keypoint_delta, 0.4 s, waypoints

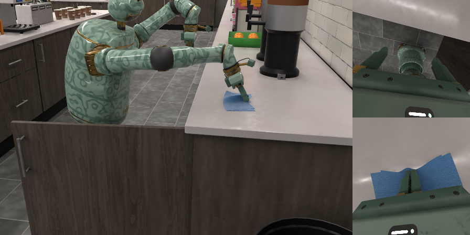R 296 478 1387, 47 88 -7, -16 0 -99, 3. L 72 372 1702, 0 100 0, -16 0 -99, 110. Camera 1366, 0 38 93, 100 -1 0

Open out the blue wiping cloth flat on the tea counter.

R493492501500502504498502495 L500500500
